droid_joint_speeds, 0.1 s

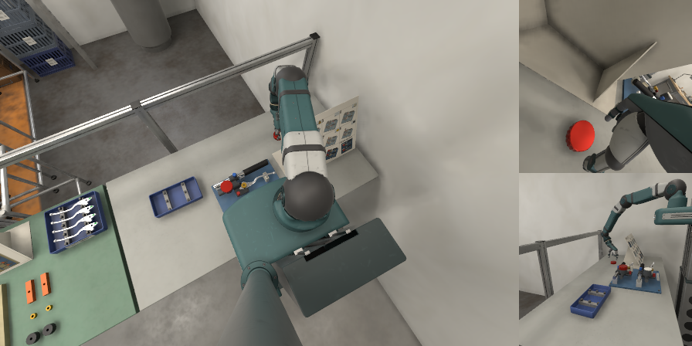R joints 23 87 56 69 170, 516 -199 66, 12 6 -99, -96 25 -10, 47, tips 15 4 124, 15 90 126, 6 43 74. Torso joints 925. Base. Head -25 68. Camera -9 149 1002, 34 -16 -93, -42 -91 0

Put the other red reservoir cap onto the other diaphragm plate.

[0.14, 0.42, -0.59, 0.17, 0.03, 0.50, 0.000, 0.000, 0.000, 0.000, 0.000, 0.000, 0.000, 0.000, 0.000, -0.001, 0.000, 0.000, 0.00, 0.00, 0.00]
